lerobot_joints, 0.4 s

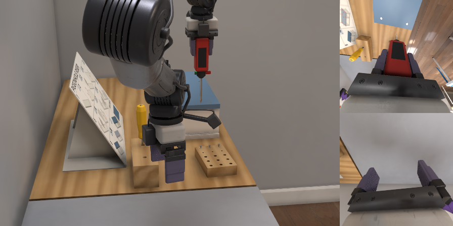R joints 11 62 -115 124 -12 -63 61, -20 -290 997, 0 0 -100, 72 -69 0, 94. L joints -42 64 -90 125 -45 -69 54, -210 289 1096, -1 1 -100, 83 56 0, 42. Torso joints 772. Base. Camera 439 -1121 1477, -45 82 -36, 88 47 -1
{"right_j1.pos": 11.1, "right_j2.pos": 61.5, "right_j3.pos": -114.6, "right_j4.pos": 123.6, "right_j5.pos": -12.2, "right_j6.pos": -62.6, "right_j7.pos": 61.4, "right_grip.pos": 100, "left_j1.pos": -41.8, "left_j2.pos": 64.1, "left_j3.pos": -89.8, "left_j4.pos": 125.4, "left_j5.pos": -44.7, "left_j6.pos": -69.5, "left_j7.pos": 53.9, "left_grip.pos": 45, "t1.pos": 771.8, "forward.pos": 0.0, "left.pos": 0.0, "turn_left.pos": 0.0}

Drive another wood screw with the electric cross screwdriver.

{"right_j1.pos": 11.1, "right_j2.pos": 61.5, "right_j3.pos": -114.6, "right_j4.pos": 123.5, "right_j5.pos": -12.2, "right_j6.pos": -62.5, "right_j7.pos": 61.4, "right_grip.pos": 100, "left_j1.pos": -36.6, "left_j2.pos": 52.0, "left_j3.pos": -86.1, "left_j4.pos": 124.4, "left_j5.pos": -34.7, "left_j6.pos": -74.6, "left_j7.pos": 42.2, "left_grip.pos": 34, "t1.pos": 772.0, "forward.pos": 0.0, "left.pos": 0.0, "turn_left.pos": 0.0}
